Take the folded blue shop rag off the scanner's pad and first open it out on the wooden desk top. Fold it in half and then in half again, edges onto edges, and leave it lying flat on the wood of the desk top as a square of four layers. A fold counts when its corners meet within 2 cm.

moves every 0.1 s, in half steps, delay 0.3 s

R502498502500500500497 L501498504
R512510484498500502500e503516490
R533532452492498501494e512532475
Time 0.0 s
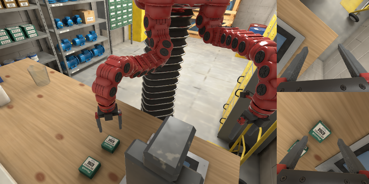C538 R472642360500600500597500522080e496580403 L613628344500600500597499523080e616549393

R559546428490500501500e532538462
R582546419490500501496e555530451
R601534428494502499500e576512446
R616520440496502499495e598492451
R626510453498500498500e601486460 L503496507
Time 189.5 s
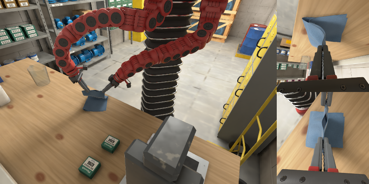C538 R424645437534593510501510401003e435545439 L447645437432573506501510400003e540582449

hold
hold
hold
R499496506 L503496507
R499496508 L503496508
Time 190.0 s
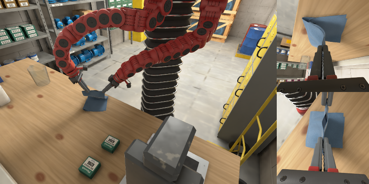C538 R424645436534593511502511401003e435545438 L447645437432573507502511401003e540581448

hold
hold
hold
hold
L501496504
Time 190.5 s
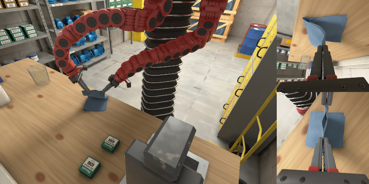C538 R424645437534593511502511401003e435545438 L447645437432573507502510401003e540581448

Le495512507
Le497522518
L502498502e497530522
Le495528520
R501496510494502501500 L503498510494500501500
R501490522482502499500e494488544 L501492524480500501500
R501486536468502499500e493482580 L501486536465500501500e492548612
R503484547456500500500e495486604 L501484547456500500500
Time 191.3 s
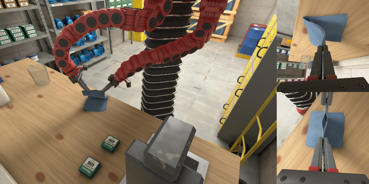C538 R424645437534593511502511401003e435545439 L447645437432573507501511401003e540585451

R507484551450500499500e502498613 L503484551452498499500
R505482549448500499500e504510612 L505486549448498499500
R503484547450500499500e505518606 L504486545447498501500
R504486545450500499500 L504490543445498500500
R504490545450500499500 L504488541445498500500
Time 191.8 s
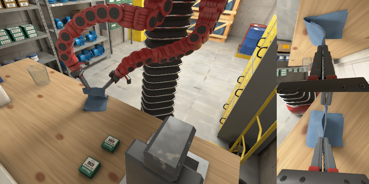C538 R424643443534594492501492400003e434542452 L447643443432573494500492400003e539592469

R504490543448500499500 L506492545446498498500
R504490543448500499500 L504490545445498500500
R504492543447500501500 L502486543445498500500
R504492539451500501500e494556598 L502488541448502499500
R505492533455500506500 L503490537448504495500
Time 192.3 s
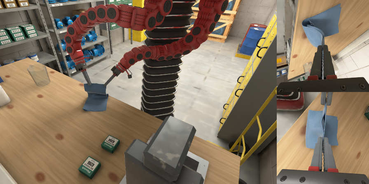C538 R424641451535586463501460408003e434546473 L448642451432568470501460408003e541599490

R504492527462500509500 L502492531449506491500
R503492523470500512500 L501492524451508487500
R503494519476498515500 L501492520452510483500
R504496517478498515500 L504492517454510481500
R504498517479498517500 L504494517454510479500
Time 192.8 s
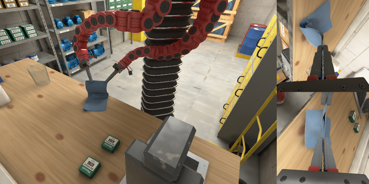C538 R425640458534571438502434425003e434555490 L449641458433556450498432426003e543605503

R503498519479500517500 L504496515454510479500
R503496519479500517500 L504496517454510479500
R504496517480500515500e511520536 L504496517454510481500
R502496512484498514500e506516531 L502496514462508484500
R503496508e501508522 L503496510
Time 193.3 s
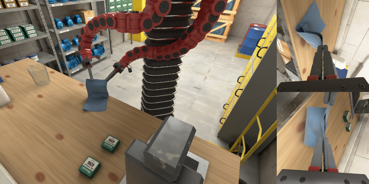C538 R425640461528564429510424436003e437559498 L449640461436546439485414451003e543607508

Re500504512 L503498505487502494500
L502496502
hold
R502496498
hold
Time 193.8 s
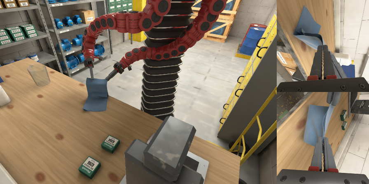C538 R425640463523559423516419443003e438561503 L449640464437538433475408472003e542608511

hold
hold
R504498499 L502500498
R505498497 L503500496
hold
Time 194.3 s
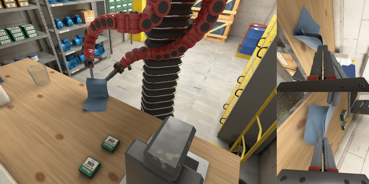C538 R425640463523559423517419443003e438561503 L449640464437538432474407472003e542609511

hold
hold
hold
R502484498496500499500e495490509 L502482498
R503468496492500499500e491480521 L503466496
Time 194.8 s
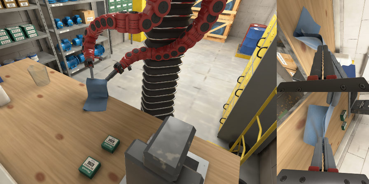C538 R425640463523559423517419443003e438561503 L449640463437538432474407472003e542609511

R503454494488500498500e493476523 L503452492
R503448492486500496500e493480521 L503448492
R503448492486500496500e495482518 L503448490
R501448492486500496500 L503448490
R501460494 L503462494
hold
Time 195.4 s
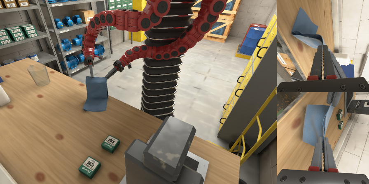C538 R425635462524555420516417447003e437557506 L449635463437538433474408472003e542608511

hold
hold
R504498501498500500500
hold
hold
